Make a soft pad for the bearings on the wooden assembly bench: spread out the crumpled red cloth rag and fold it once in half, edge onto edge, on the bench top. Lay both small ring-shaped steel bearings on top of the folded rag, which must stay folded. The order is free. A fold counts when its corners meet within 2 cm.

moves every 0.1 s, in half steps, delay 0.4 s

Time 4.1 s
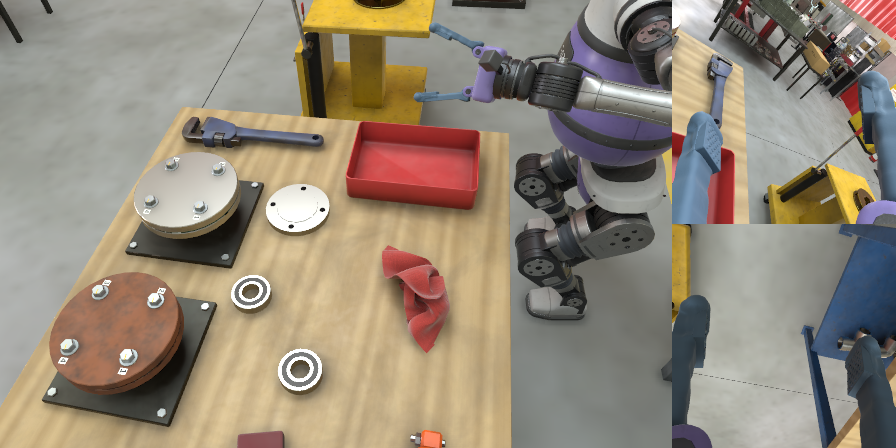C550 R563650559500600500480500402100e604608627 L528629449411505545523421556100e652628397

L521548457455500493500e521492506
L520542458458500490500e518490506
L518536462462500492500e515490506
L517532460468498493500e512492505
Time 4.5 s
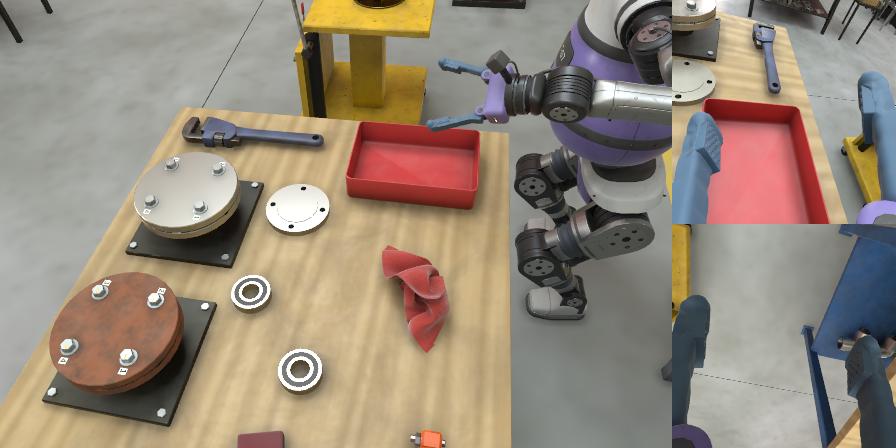C550 R563650559500600500480500402100e604608627 L533642443413528541524452584100e658625398

L515526464472498492500e513496503
L514520470476498494500e508496504
L511516475481500495500
L507510481487500497500
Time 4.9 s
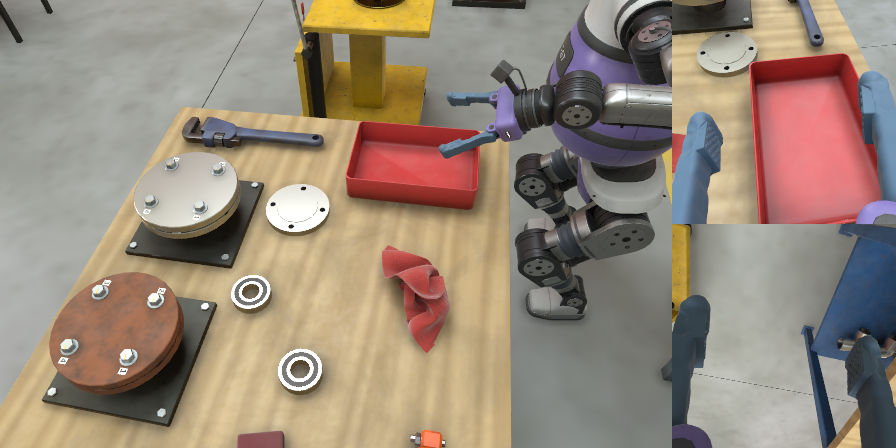C550 R563650559500600500480500402100e604608627 L537652434415544529522480595100e662623400

L505508488493498498500
hold
L500500500499500498500
hold
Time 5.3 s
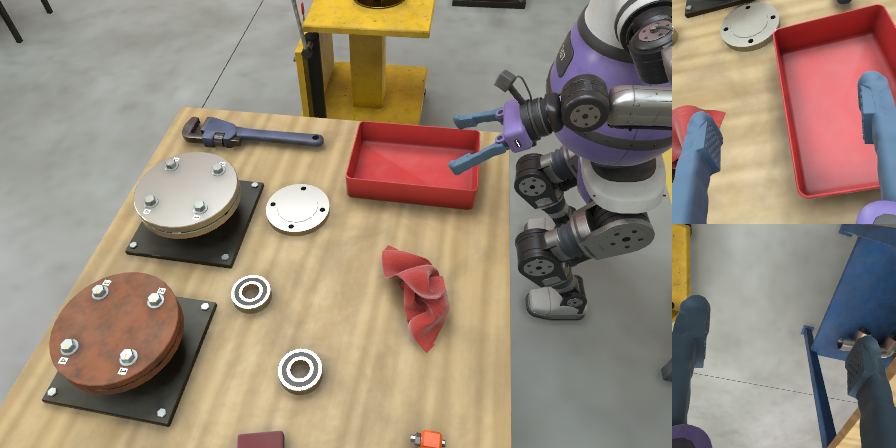C550 R563650559500600500480500402100e604608627 L540657427417552519521497598100e664622400

hold
hold
L497516500500500500485
L493536501500500500460
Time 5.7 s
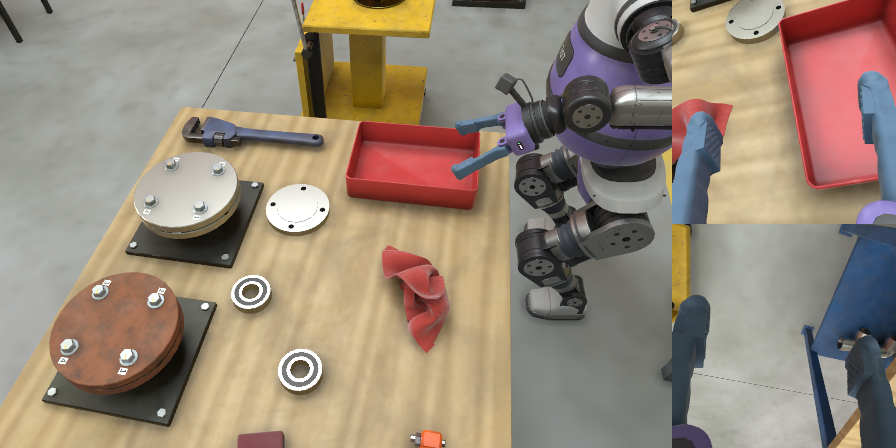C550 R563650559500600500480500402100e604608627 L541658425418554517520500598100e665621401

L488554502500500500460e482506494
L487566503500500500460
L485572504501500502474
L487570503501500502489
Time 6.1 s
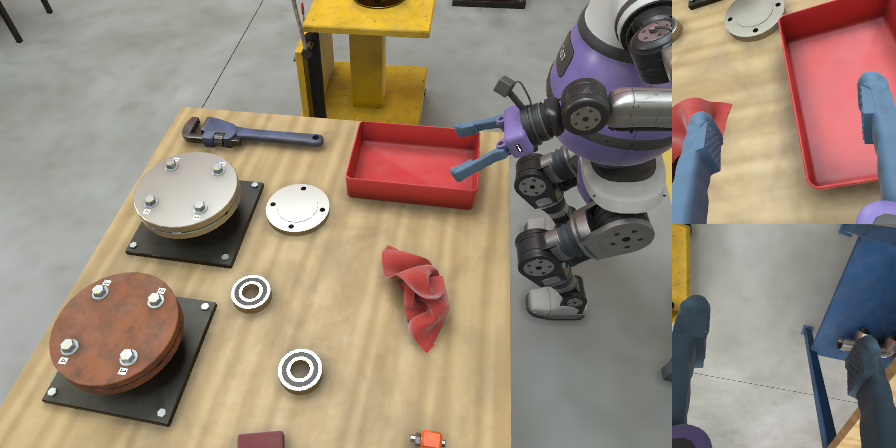C550 R563650559500600500480500402100e604608627 L540660425418554517520500598094e664621401

L490564500
L493556501
L496544501
L497530500
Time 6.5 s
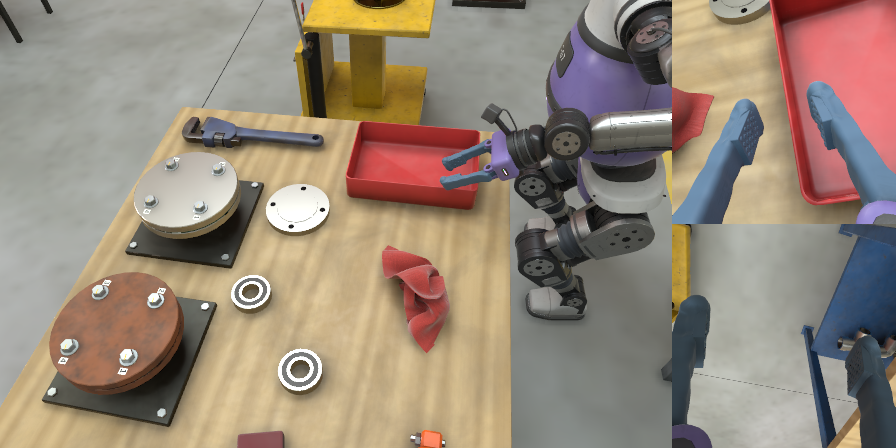C550 R563650559500600500480500402100e604608627 L537675426417554517520500598034e659622399

L500516500
hold
hold
L500500500499500498466
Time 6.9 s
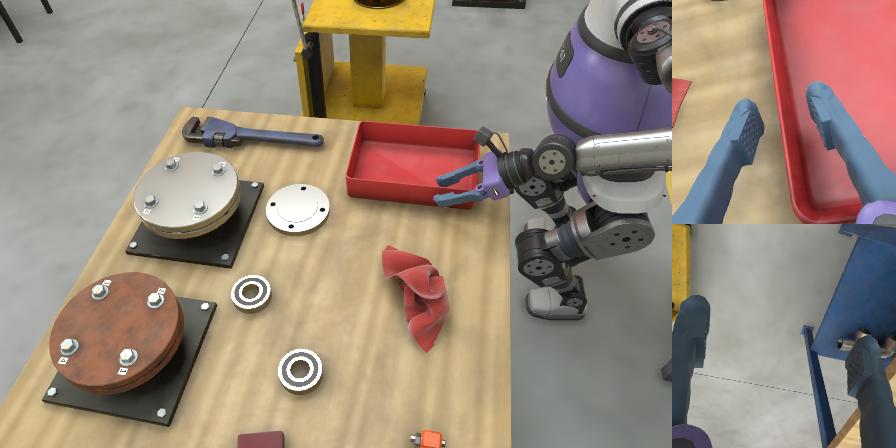C550 R563650559500600500480500402100e604608627 L536686426417554517520499598034e654628397

hold
hold
hold
hold
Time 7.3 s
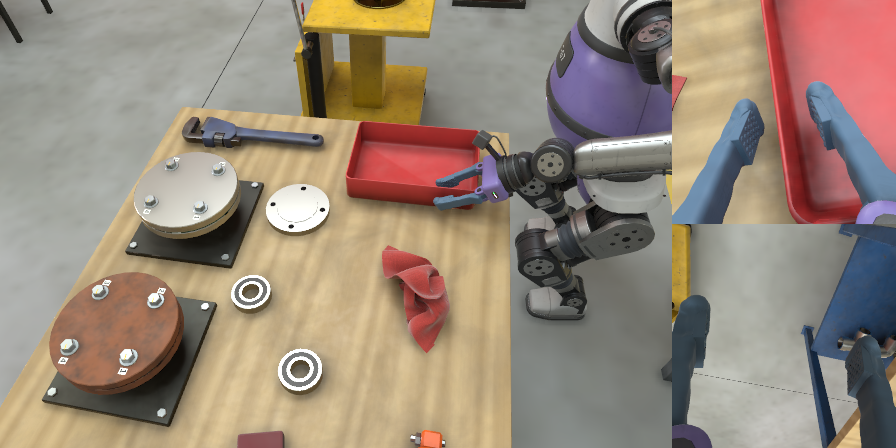C550 R563650559500600500480500402100e604608627 L536688426418554517520500598034e654629397

hold
hold
hold
L500480500
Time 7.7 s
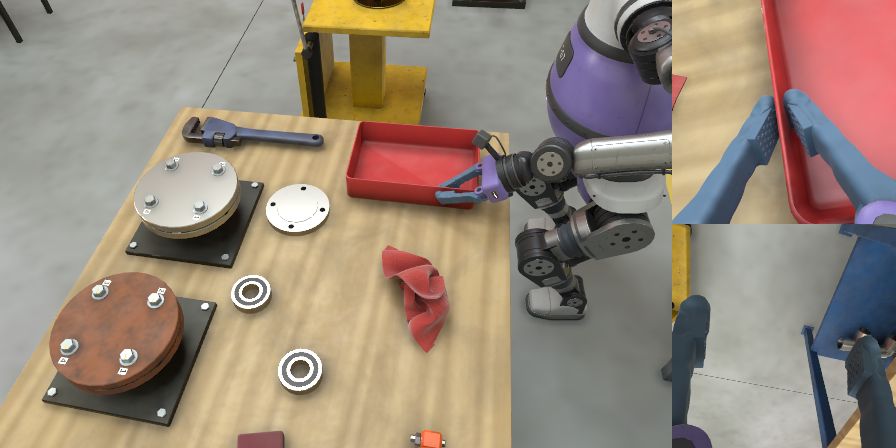C550 R563650559500600500480500402100e604608627 L536688426418554517520500598002e654629397

L498460501
L494438502
L488420502500500503500
L483408501497502505500
L478404502488506507500
L473400499472512516500
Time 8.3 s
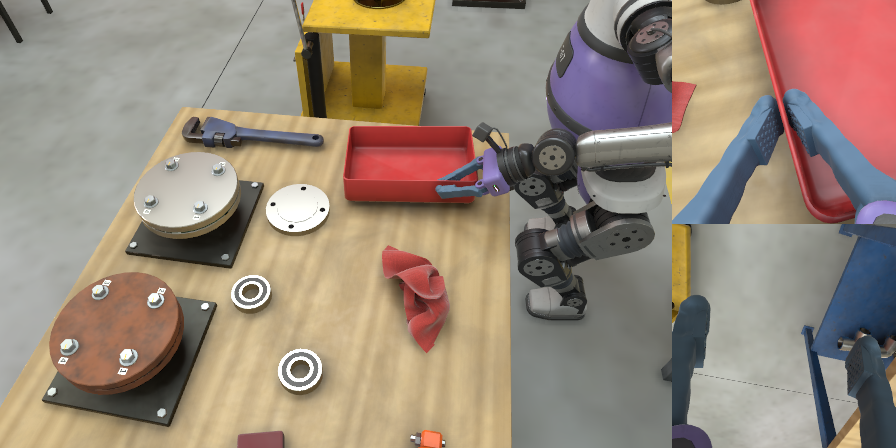C550 R563650559500600500480500402100e604608627 L536682426418555517520500598003e654626398

L469400494457518520500
L465402490444520523500
L464404485438522525500
L463406481434522524500
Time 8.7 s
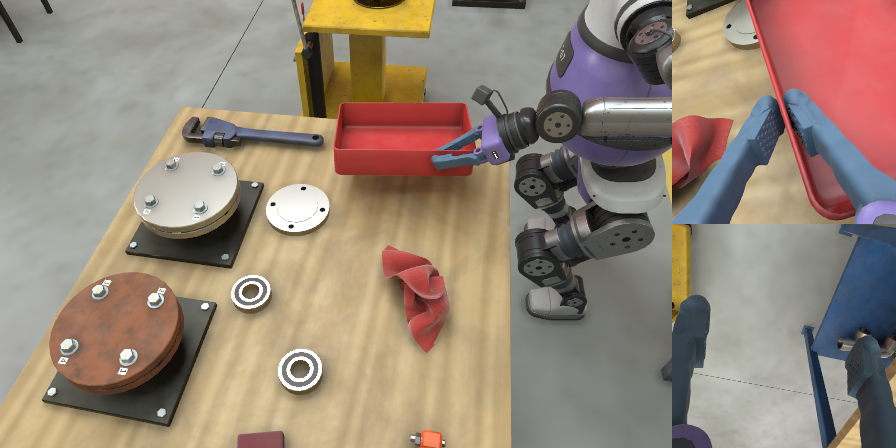C550 R563650559500600500480500402100e604608627 L532662427416553515523509597002e655623399

L464412475433520522500
L466426471430518519500
L465440467429516517500
L465458464428516513500
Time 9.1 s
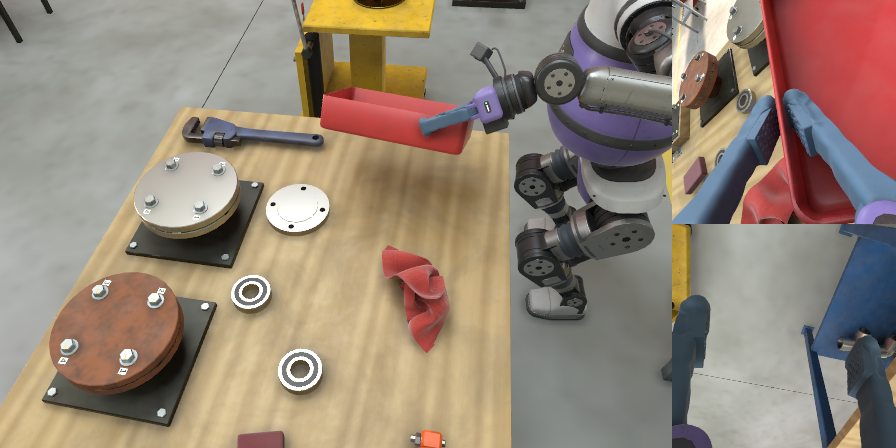C550 R563650559500600500480500402100e604608627 L524640424410543508532554578002e651623398

L464474460427514509500
L464484457427512506500
L463490453427510503500
L464496450426510499500
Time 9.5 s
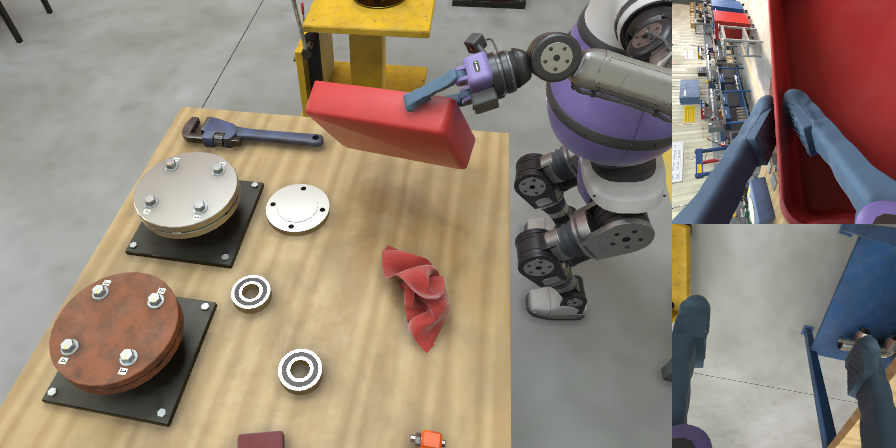C550 R563650559500600500480500402100e604608627 L516625417406533499531589533002e645624398

L464504447425510494500
L463510443427510490500e473468515
L463514440429510489500e471462519
L462520435427510487500
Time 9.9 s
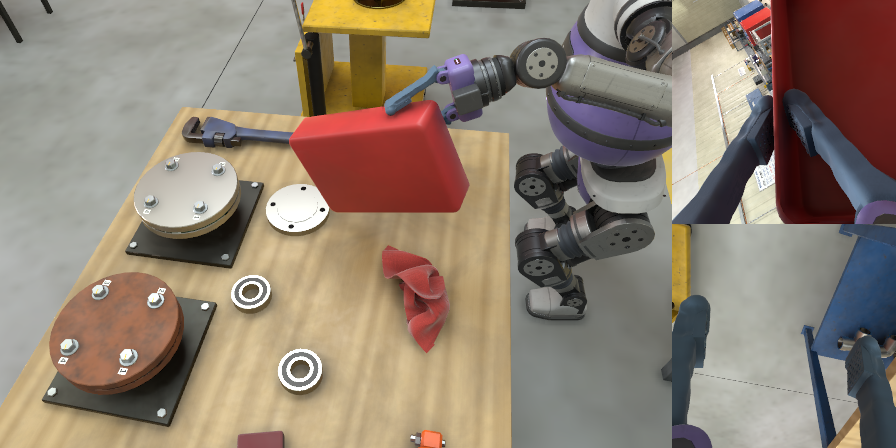C550 R563650559500600500480500402100e604608627 L508622407404528491529593477002e639624398

L462528433426510483500
L461534431429510481500
L461536434435508481500
L453542440448506484500
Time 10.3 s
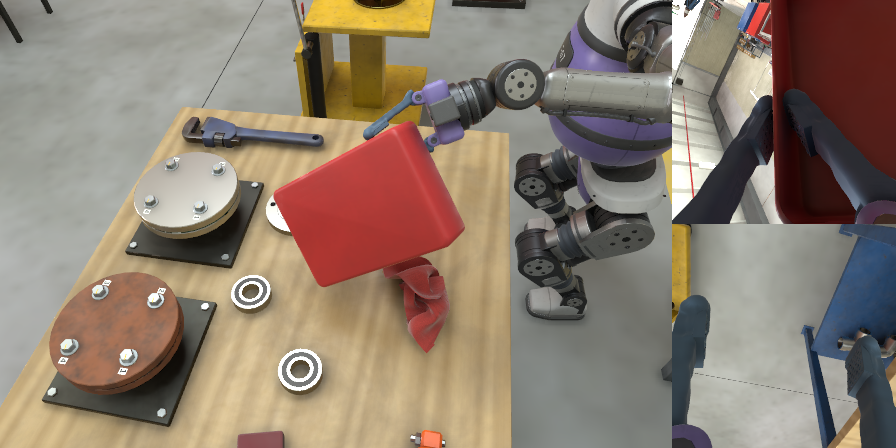C550 R563650559500600500480500402100e604608627 L499625394405528482532563429002e632618401

L446544451461506488500
L444542463478504492500
L444538473490500498500
L453532481
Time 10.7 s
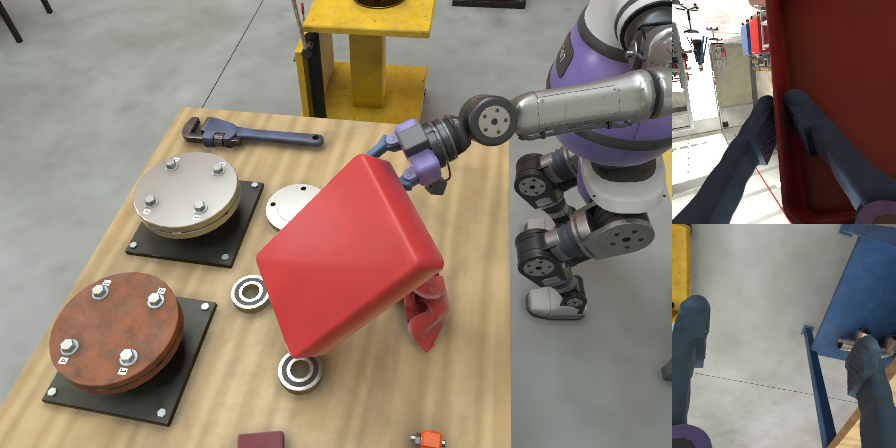C550 R563650559500600500480500402100e604608627 L489634378408530474531511406002e618613408

L464522488
L482510494
hold
hold
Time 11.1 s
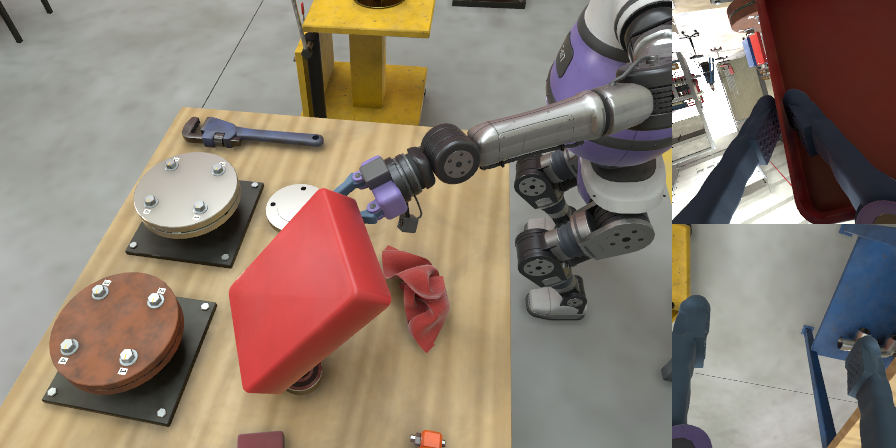C550 R563650559500600500480500402100e604608627 L478642372409531472530500404002e606620410

L500498500
hold
hold
L498518501496496493500
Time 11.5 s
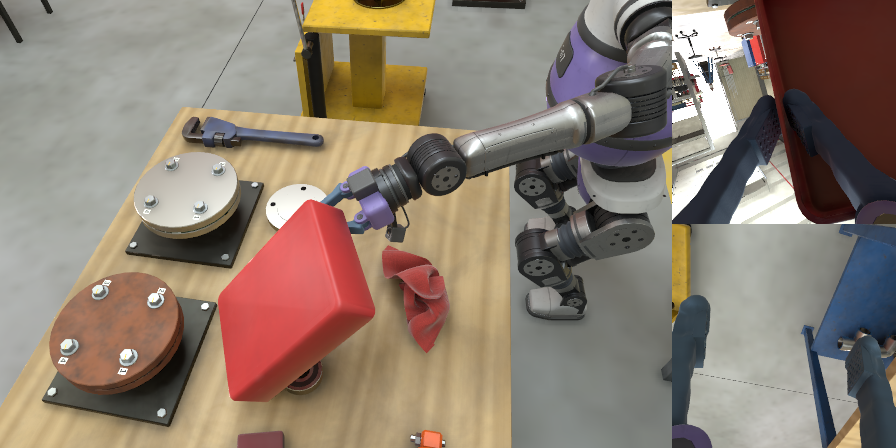C550 R563650559500600500480500402100e604608627 L475644371409530472530500405002e601625412

L498536501494492487500
L498536501494492489500e487492513
L504530502498494494500e497494505
L517520504e510480500
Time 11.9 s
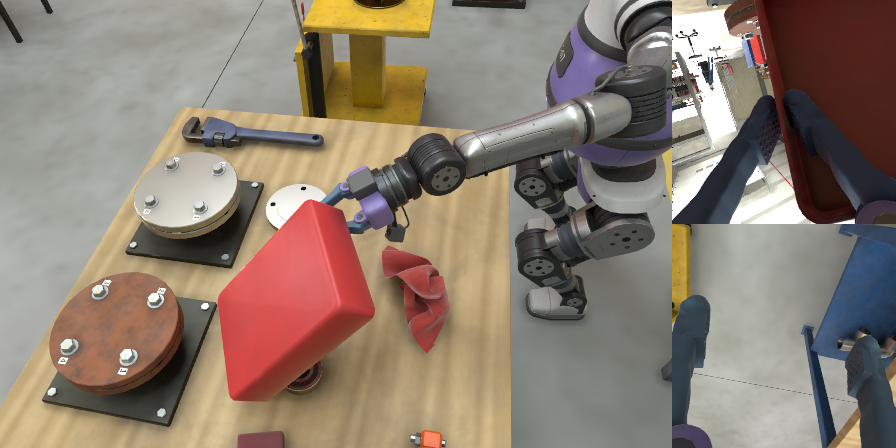C550 R563650559500600500480500402100e604608627 L475645371409531471530500405002e601625412

L528508508e523464499
L540502514e530450501
L550502513e545460489
L556502514
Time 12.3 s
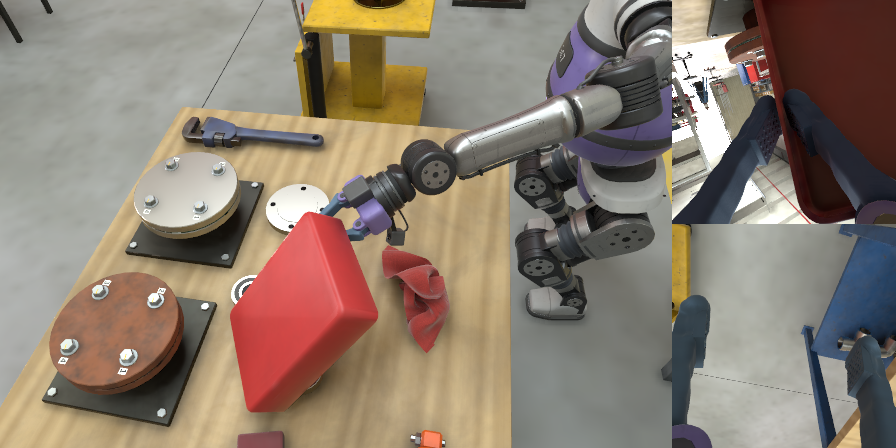C550 R563650559500600500480500402100e604608627 L475653371413537466535496406002e598623415

L557504515
L557500518
L557498518
L557496518
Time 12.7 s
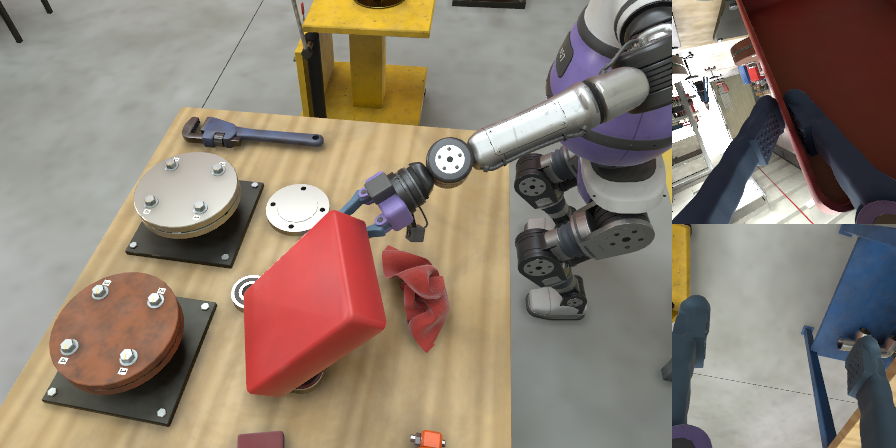C550 R562650559500600500480500402100e604608627 L484654374413536466534495406003e606614414

L557498518
L550498513
L540496511
L515490503
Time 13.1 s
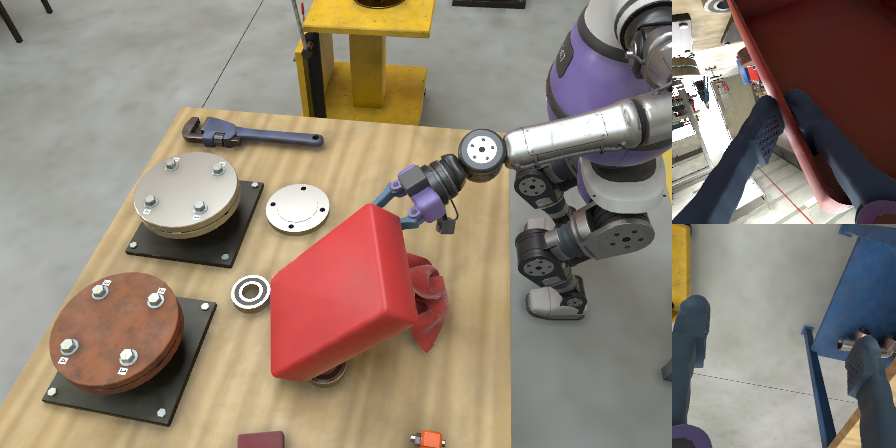C550 R563650559500600500480500402100e603608627 L497654378413536467534496406003e622619404

L488482495
L472466492
L469446497
L452450514e450460531
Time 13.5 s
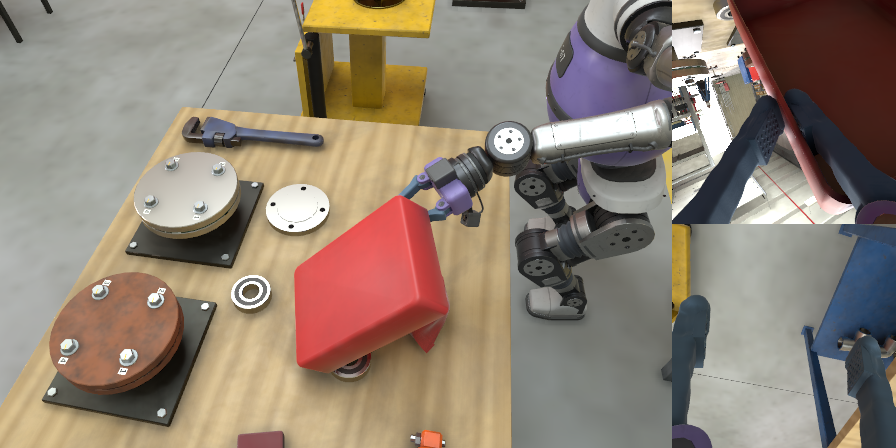C550 R563650559500600500480500402100e604608627 L506654381413536467534496406003e633620401

L426470533
L408490542
L405496545
L408496542
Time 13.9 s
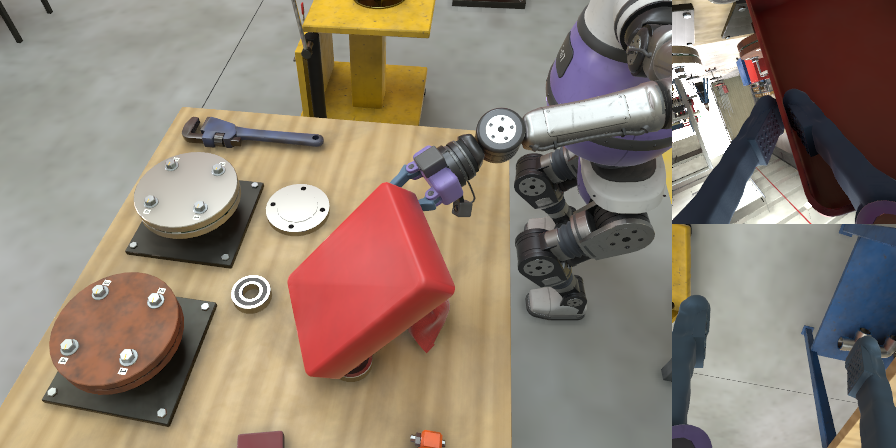C550 R563650559500600500480500402100e604608627 L500645380413537466535496406003e628614404

L408498537
L411506522
L417512506
L435512494
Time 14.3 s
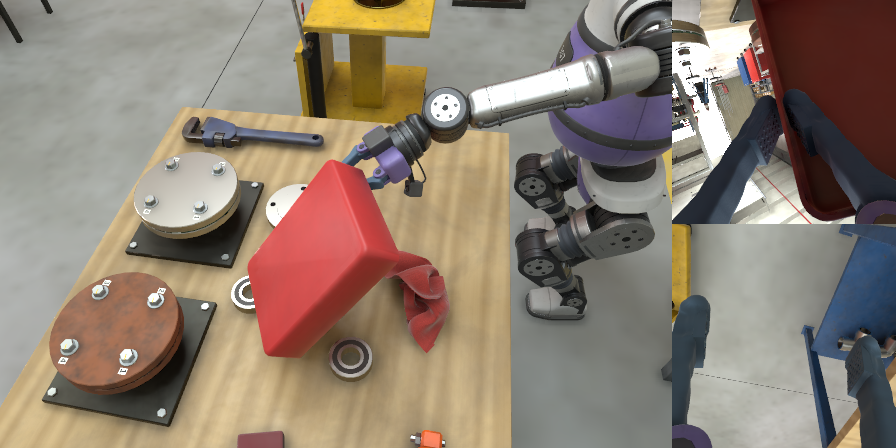C550 R562650559500600500480500402100e604608627 L480643390414537466535496406002e609608414

L454510486
L476504486
hold
hold
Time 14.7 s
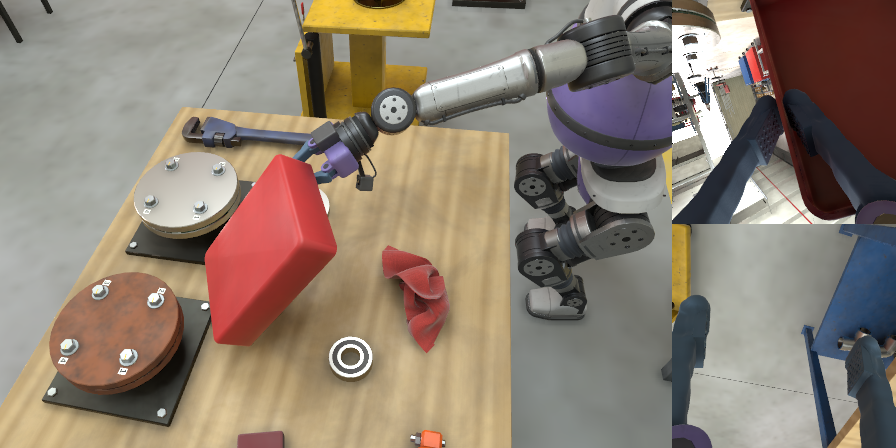C550 R562650559500600500480500402100e604608627 L460646394414537466535496406002e586617429

L502498499
hold
hold
L503510497497498500500
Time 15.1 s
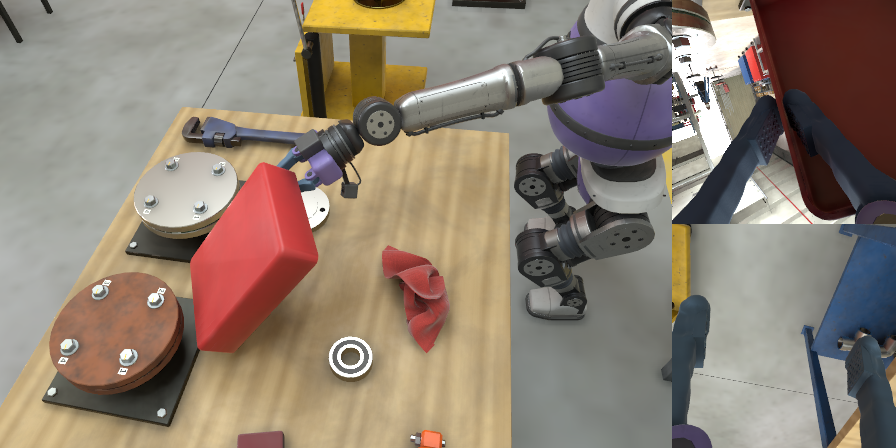C550 R562650559500600500480500402100e604608627 L457647393413537466535496406002e583623431

L505524496496498498500
L506528498496498498500
L508524501
L518514506
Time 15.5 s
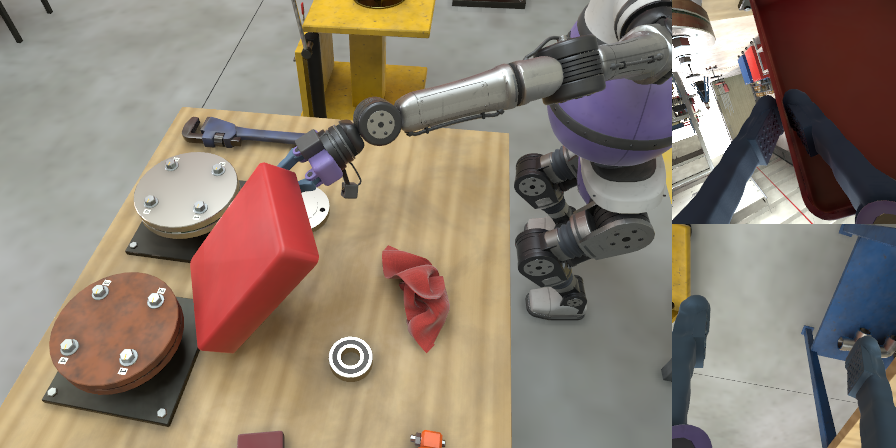C550 R563650559500600500480500402100e604608627 L457647392413537466535496406002e583623431

L530510509e524462491
L546508511500498497500e541460474
L554506512502498496500
L557502515
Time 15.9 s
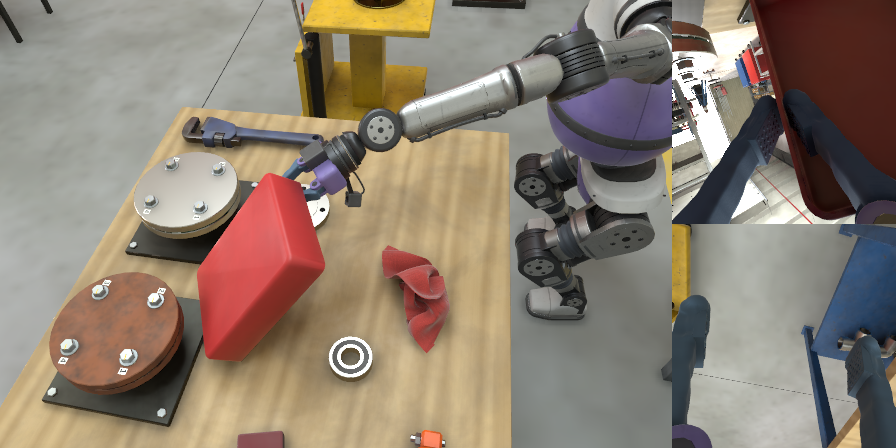C550 R562650559500600500480500402100e604608627 L459653392414536464536494407002e583621431

L558502517
L557502515
L554502515
L554502515
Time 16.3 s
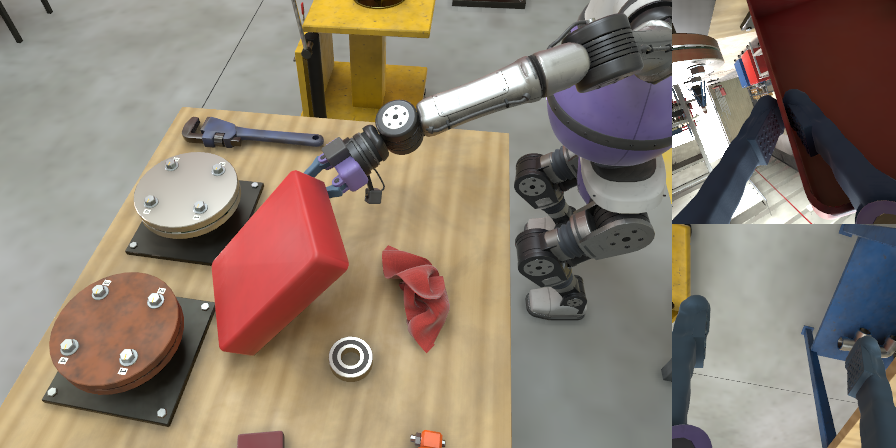C550 R563650559500600500480500402100e603608627 L469654395414537464537493407002e591613427

L554502515500500500500
L546498511
L536496509
L510492502
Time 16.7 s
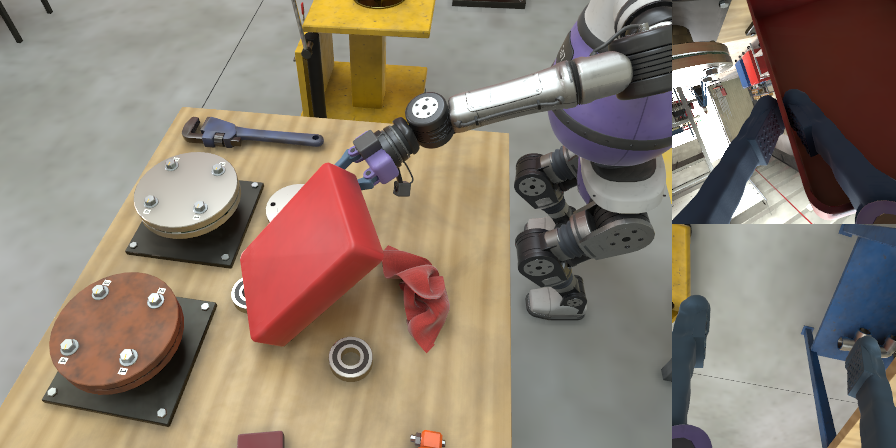C550 R563650559500600500480500402100e603608627 L481654398414537464536493407002e604611417

L485484494
L475462492
L481440495
L497428503511498507500
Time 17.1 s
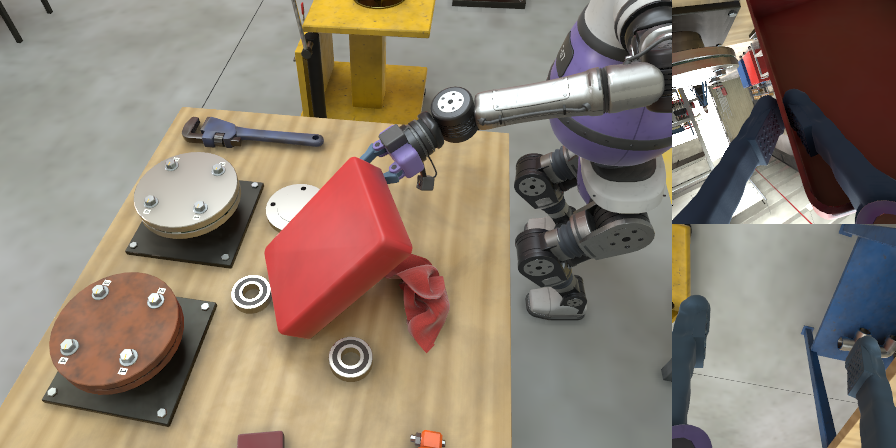C550 R563650559500600500480500402100e603608627 L490654401414537464536494407002e614612410

L510424512527496514500
L522438518545494523500
L533454524557490528500
L539466528565490529500
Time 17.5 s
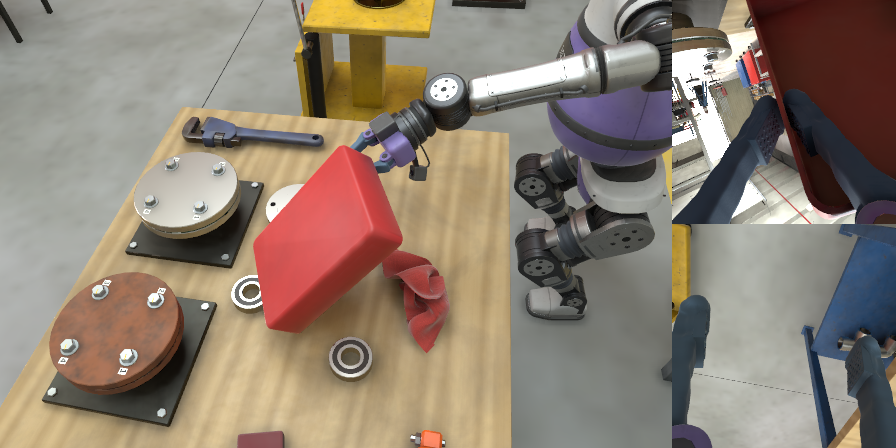C550 R562650559500600500480500402100e604608627 L486645400414537464537495407002e611607415

L537470529569492526500e544570450
L537476529572492524500
L539482528572492521500
L540488526572492515500e523580471
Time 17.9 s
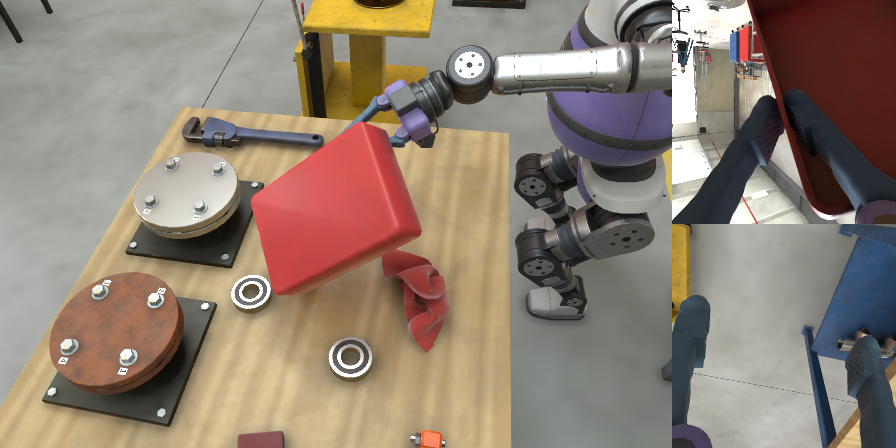C550 R563650559500600500480500402100e604608627 L492632404410534473539536415002e620608410

L539494528573494513500e529550481
L539498528572494508500e535518489
L540502526573494504500e542496494
L540508524574492498500e547482497
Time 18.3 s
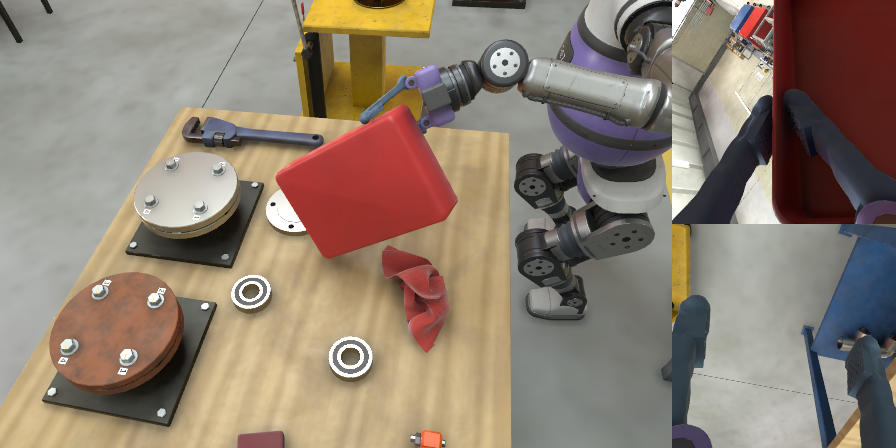C550 R563650559500600500480500402100e604608627 L501628411406530485534581452002e628625400

L542514522574492496500
L542526522573492491500
L542538522574492488500
L541552521573490484500
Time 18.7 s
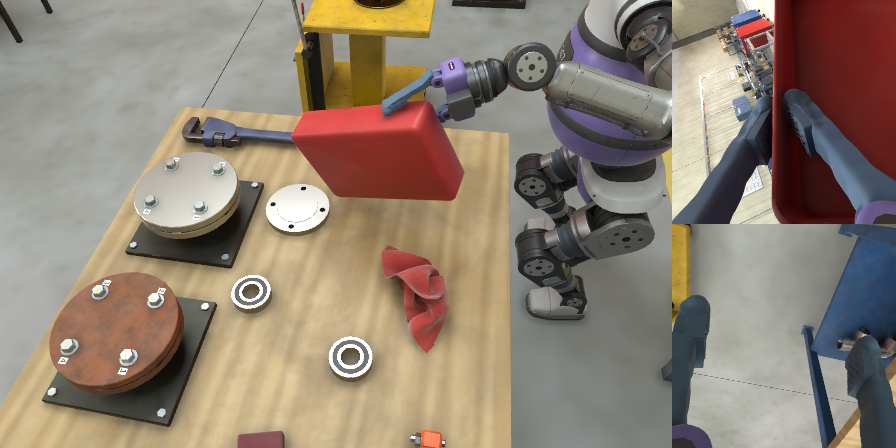C550 R563650559500600500480500402100e604608627 L509628417405530498530595505002e636631397

L542566520572488480500
L544574518569488477500e539484507
L545578517566486474500
L546580514562486472500
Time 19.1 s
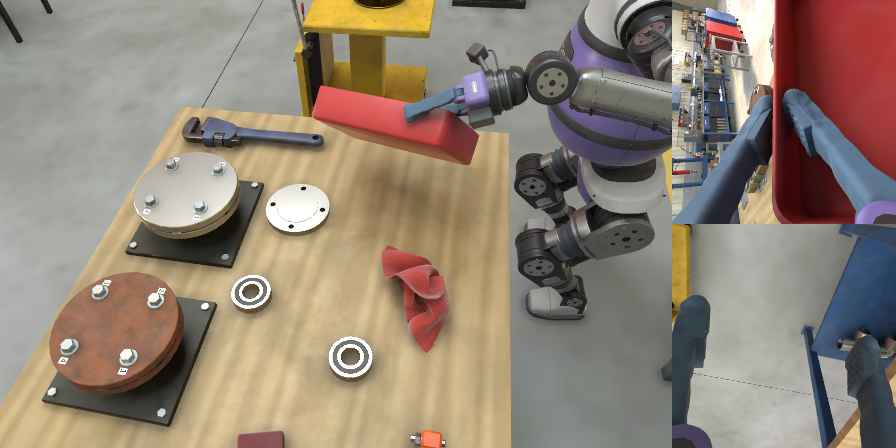C550 R563650559500600500480500402100e603608627 L519635422407535511534574557002e646627397

L543580511556486474500
L535580508542490481500
L527580504525494487500
L518566500513498494500
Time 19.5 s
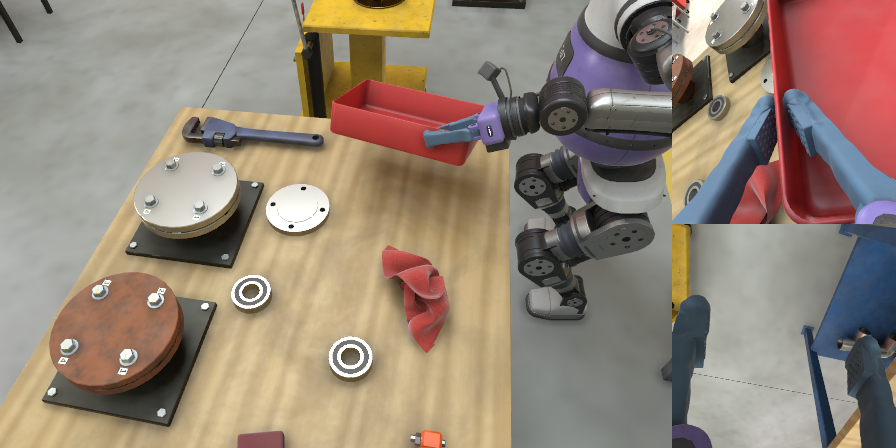C550 R563650559500600500480500402100e603608627 L529651425412543522536528589002e655624398

L513548500506500498500
L507526499
hold
hold
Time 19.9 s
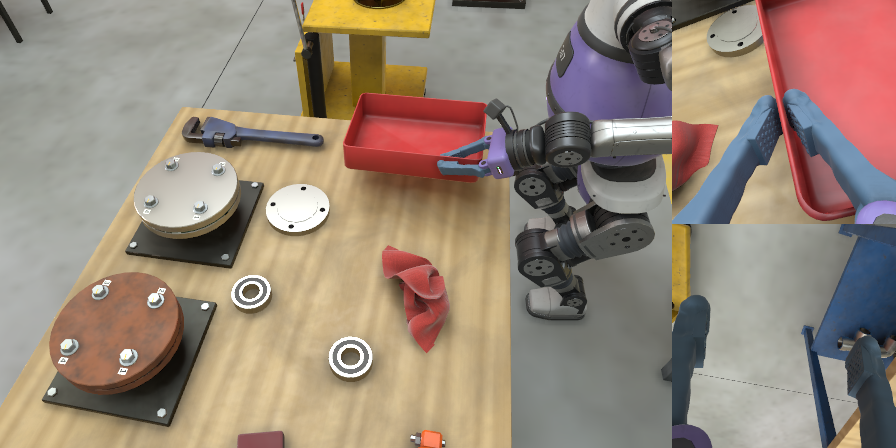C550 R563650559500600500480500402100e604608627 L536669427416547528531498595002e659626398

L494480502
L487460503498500501500
L478438502492502506500
L472422500483504511500
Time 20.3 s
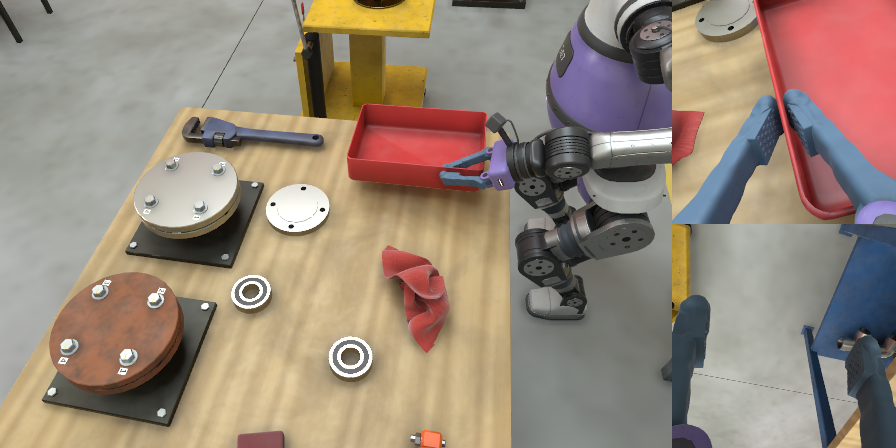C550 R563650559500600500480500402100e604608627 L537674427417547529531497595002e660629398

L463416497467508520500
L458418496450510528500e476484502
L456422494442512530500e473486502
L455424490439512530500e471486503
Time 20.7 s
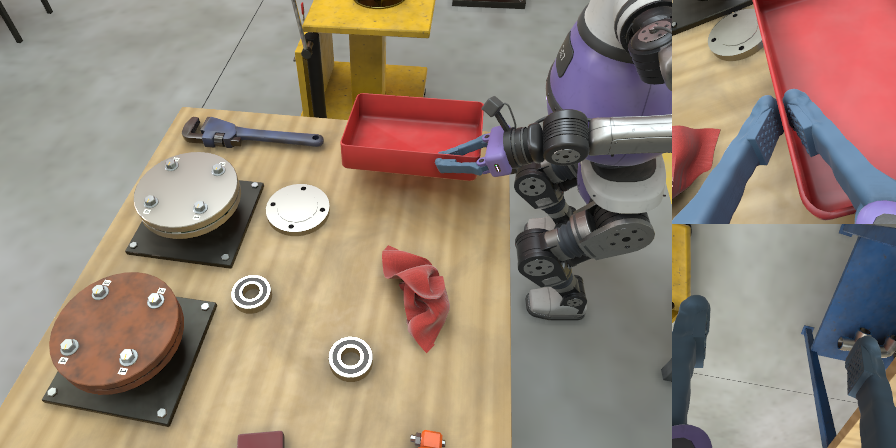C550 R563650559500600500480500402100e604608627 L533664427416546528532502595002e658626398

L459428488435510528500e470492501
L460432486432508525500e469498500
L460442483433506522500
L461454481432504518500
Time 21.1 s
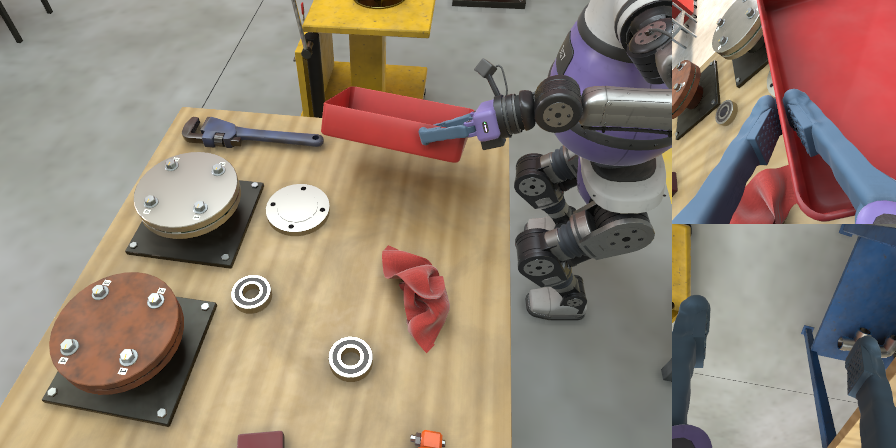C550 R563650559500600500480500402100e603608627 L523644425409537517535550579002e652621399

L461468481431504513500
L462478482428504510500
L461486481428502507500e461502503
L462492479430500503500
